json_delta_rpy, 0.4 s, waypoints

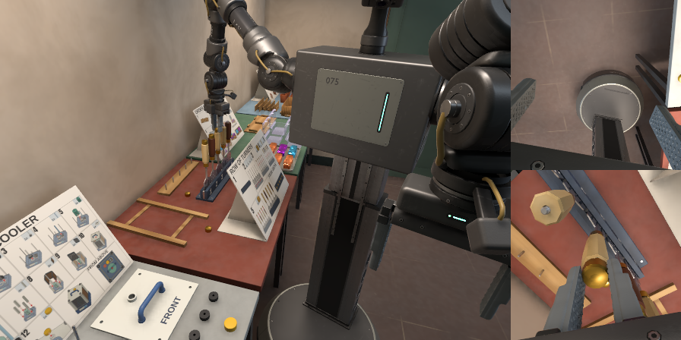R -46 -614 272, 0 0 -100, 9 100 0, 23. L 581 252 465, 0 0 -100, 0 -100 0, 110. Camera 917 219 747, -74 -48 -47, -56 83 3

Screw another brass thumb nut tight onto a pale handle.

{"right": {"position": {"x": -0.1, "y": 0.0, "z": -0.2}, "rotation": {"roll": 0.2, "pitch": -0.1, "yaw": -54.5}, "grip": 0.00}, "left": {"position": {"x": 0.2, "y": 0.1, "z": -0.1}}}
